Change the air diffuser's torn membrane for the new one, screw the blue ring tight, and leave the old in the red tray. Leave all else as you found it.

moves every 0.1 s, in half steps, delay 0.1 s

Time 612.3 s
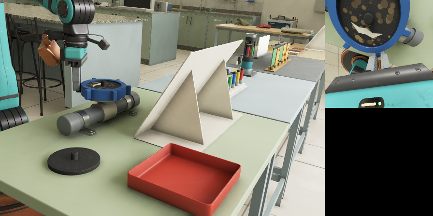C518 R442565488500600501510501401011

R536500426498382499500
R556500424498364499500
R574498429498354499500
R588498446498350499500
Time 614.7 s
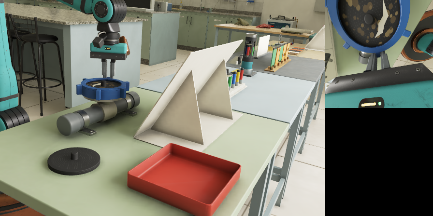C518 R461564510501600500400501492011

R442500478499416502500
R463500484499446502500
hold
R490500498
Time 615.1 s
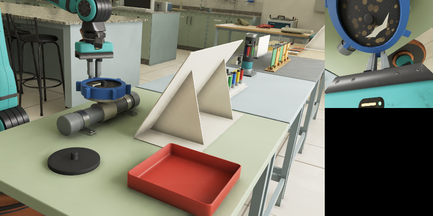C518 R451564507500600500417500444011

hold
hold
hold
R497500503500500500523
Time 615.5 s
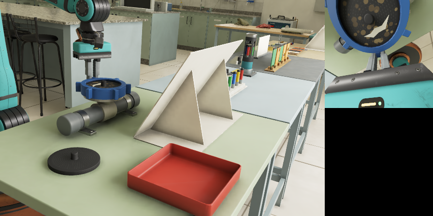C518 R450564506500600500420500439011

hold
hold
hold
R500496500
R499476502
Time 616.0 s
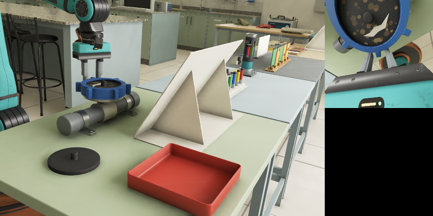C518 R450564507500600500420500439034

R498452506500502500500
R498442506500518500500
R498446499500542500500
R498464488500578500500
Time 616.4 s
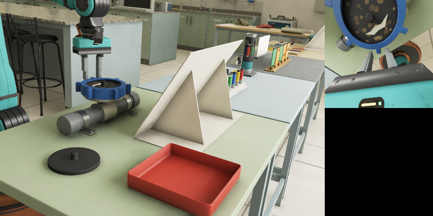C518 R450559507500600500419500441034

R501478477500612500500
R501488468500636500500
R501494461500648500500
R504496456500652500500
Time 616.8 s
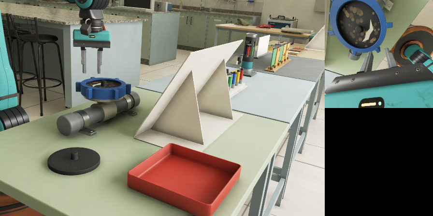C518 R450555505500600500402500479034

R503498451500654500500
R507498449500654500500
R506498446498656499500
R506496444498656499500
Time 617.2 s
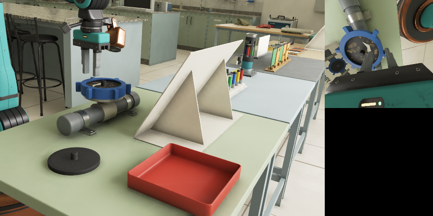C518 R451555497500600501424499565034

R506498444498656499500
R505498443498654499500
R504498445500654500500
R504496445500654500500
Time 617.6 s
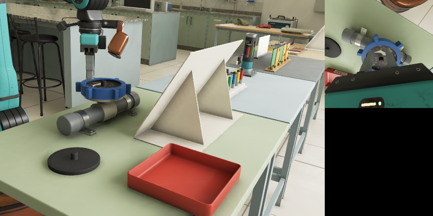C518 R452555488500600500499500600034

R503498447500654500500
R502498449499654502500
R503496451497654501500
R505498457499656502500
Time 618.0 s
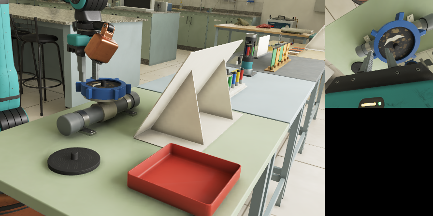C518 R453555480500600501566499575034

R505502463499654502500
R504510471500636500500
R502520479499610502500
R500532489498572499500
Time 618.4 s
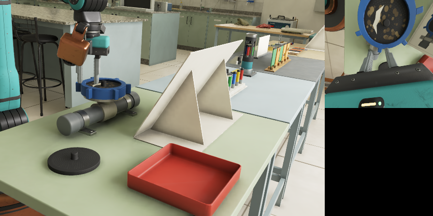C518 R454555472500600500600500492034

R501544498
R500542504498516499500
R499536506500506500491
R500522504
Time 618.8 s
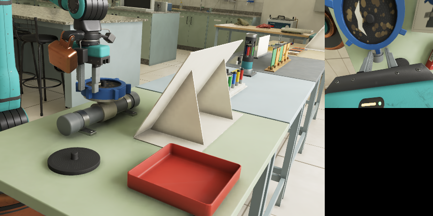C518 R454561471500600500592500462034

R498512504500500500475
hold
hold
hold
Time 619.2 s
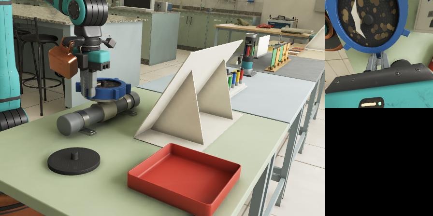C518 R454564471500600500592500461011

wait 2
R509500499500482500500
R523498497500462500500
R545498495500430500500
R566498498500404500500
R584498507500380500500
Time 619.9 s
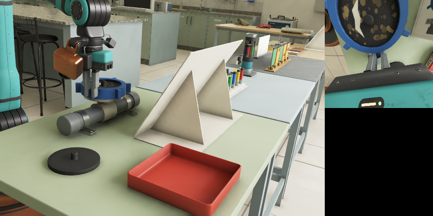C518 R457564471500600500597500476011

R591500521500366500500
R591500541500356500500
R584500558500354500500
R573500574501352498500
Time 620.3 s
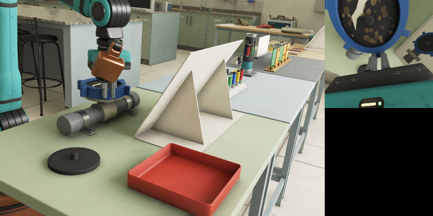C518 R470564472499600500590501543011

R556500587501352498500
R537500596501352498500
R520500602500352500500
R499498604502352501500
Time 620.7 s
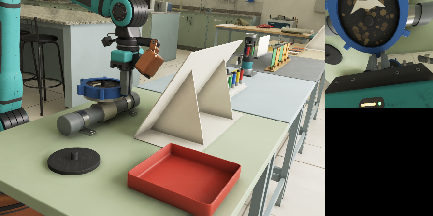C518 R481564484500600499531501595011

R481498601502352501500
R462498595502352501500
R443498587502352501500
R427498573502352501500
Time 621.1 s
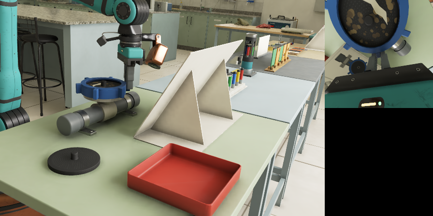C518 R480563497500600499462501592011

R414498559502352501500
R406498538502354501500
R403498519502356501500
R406496501500366500500
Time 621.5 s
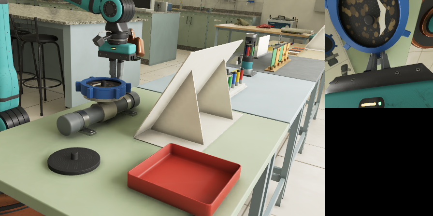C518 R467563509501600500403501526011

R414494487500376500500
R432490482499398502500
R450484481499422502500
R469474487499452502500
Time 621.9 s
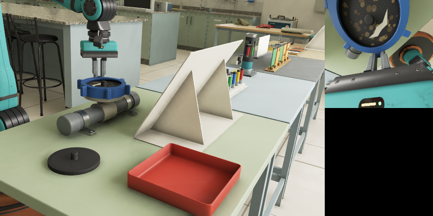C518 R455563509501600501407501464011

R483462493
R493450497
R498444499
R500452500
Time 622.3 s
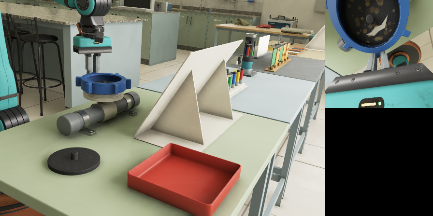C518 R450559506499600501420500440011

R500468500
hold
hold
hold
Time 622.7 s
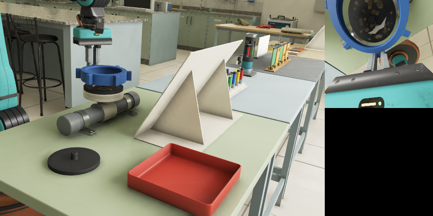C518 R450553506499600501420500440011

hold
R505484513499498497500
R515474530
R535474561498494499500
R552482587500492500500
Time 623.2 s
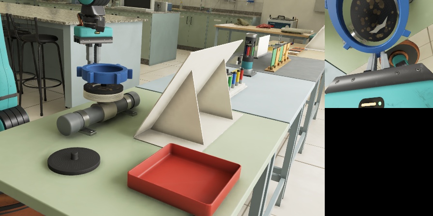C518 R451552507500600500420500440011

R565490608500490500500
R571494619501490498500
R575496625501490498500
R578498629501490498500
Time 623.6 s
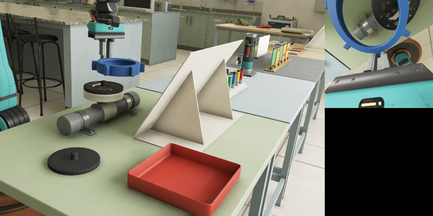C518 R460550522499600500423499436011

R580502630501490498500
R580508630501490498500
R576520624501490498500
R571540615503492499500
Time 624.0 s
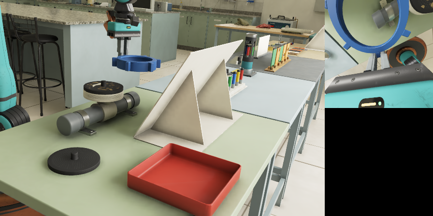C518 R472550542500600499427499432011

R558570594503492499500
R545598573
R530620547
R517630527501498498500
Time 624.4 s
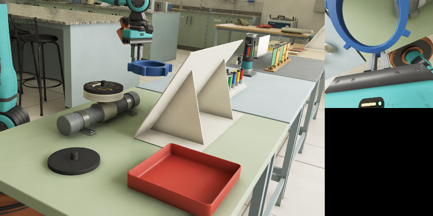C518 R482557557499600500429499429011

R506626511
R500612504
R497584501
R496556500
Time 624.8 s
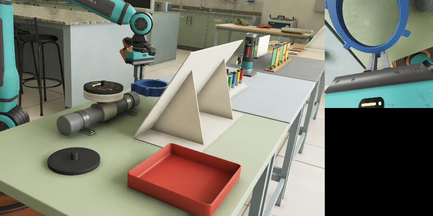C518 R485579561500600500430500428011

R496530498
R496512498
hold
hold
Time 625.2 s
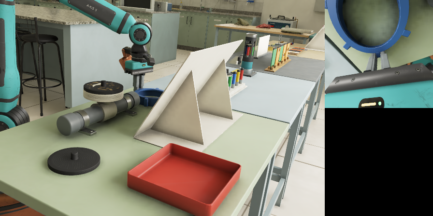C518 R484586562500600500430500428011

hold
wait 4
R499498497500500500523
hold
hold
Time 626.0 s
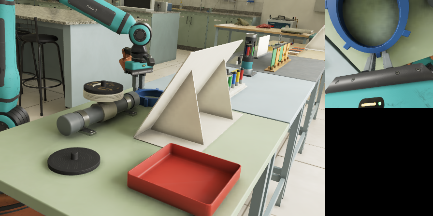C518 R484587561500600500430500428030

hold
R497486501
R497468503
R496436505
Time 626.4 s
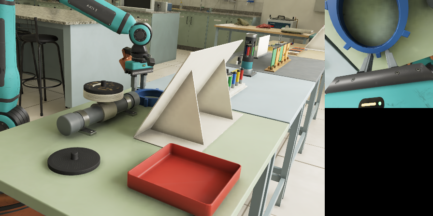C518 R485586561500600500430500428034

R497404503
R496378498500506500500
R492366488500514500500
R485368468500530500504
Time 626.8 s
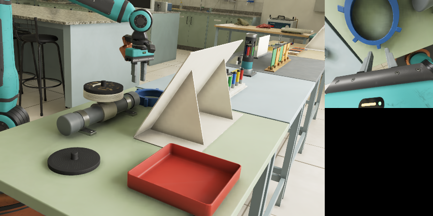C518 R484574562500600500430500429034

R477380442500550500500
R467402414500570500500
R461434392500586500500
R460462381500596500500
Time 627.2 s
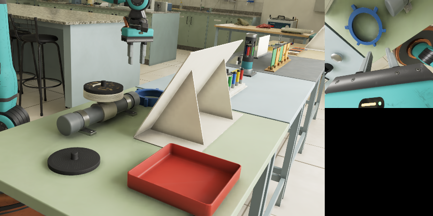C518 R481554553500600501413501451038

R459482376500600500500
R458492373497602501500
R458498373497602501500
R458500373497604501504
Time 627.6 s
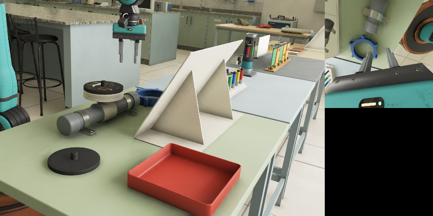C518 R475551533500600501400500502038

R457502375498604499500
R457502375498604499500
R457502377498602499500
R458500380499600502500
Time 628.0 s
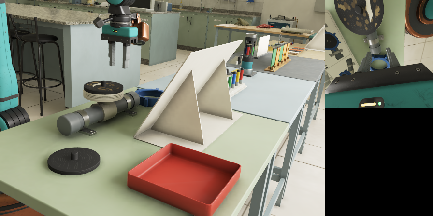C518 R470551516501600501413500550042

R461498383499598502500
R465498398499586502500
R473498421497568501500
R482500446497546501500
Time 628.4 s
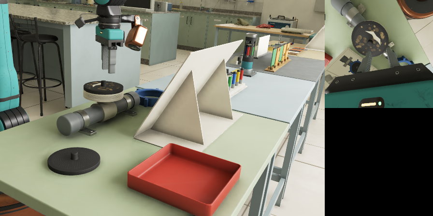C518 R464551496500600501455499589042

R488500467497528501500
R494500482
R497498492498506499500
R497498497
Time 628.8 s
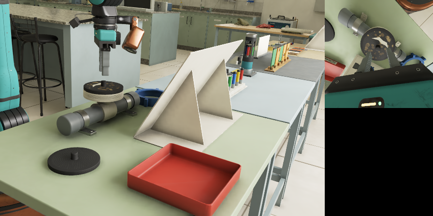C518 R462551491500600500470500595042

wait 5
R499498502
hold
hold
R501514503
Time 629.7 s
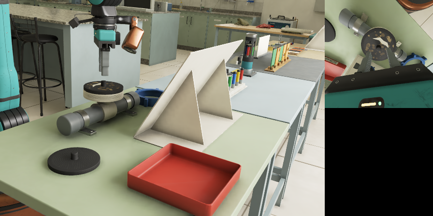C518 R462551490500600500470500595042

R503532503
R501546503
R499548502
R497534501
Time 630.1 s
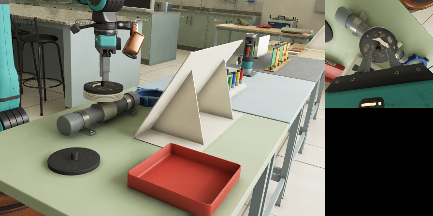C518 R462555490500600500470500595042

hold
hold
R499500502500500500491
R499500502
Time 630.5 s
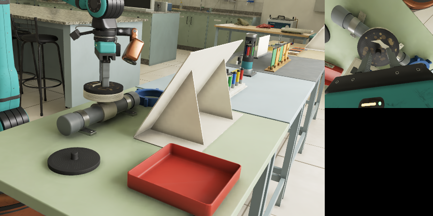C518 R462560490500600500470500595042

hold
hold
R497498501500500500467
hold
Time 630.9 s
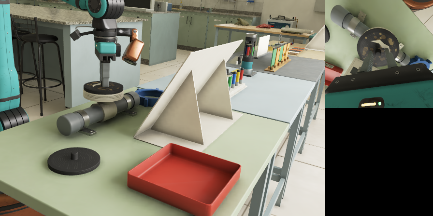C518 R462560490500600500470500595023

hold
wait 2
R498488504
R498476504
R498464504
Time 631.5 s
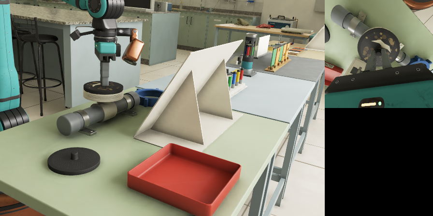C518 R462560490500600500470500595016

R498458504
R500468500
R500478500
hold
